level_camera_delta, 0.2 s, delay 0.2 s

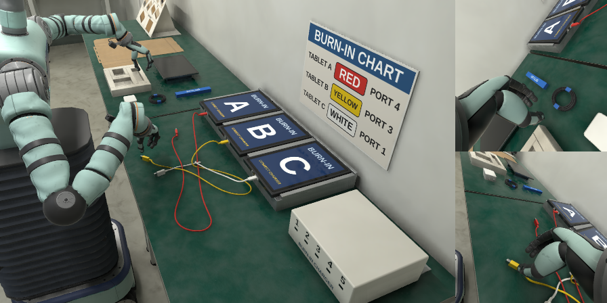R -257 663 968, -23 97 10, 52 4 85, 24, tips 13 21 105, 17 57 105, 4 57 105. L -344 587 1428, 0 100 0, -98 0 -19, 20, tips 13 -23 104, 18 -55 105, 3 -56 105. Base. Camera 720, 0 58 82, 100 0 0

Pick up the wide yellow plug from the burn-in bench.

R496515499499490490499t500500500i500500500m501500500 L500500500500500500501t500500500i500500500m500500500 B500500500
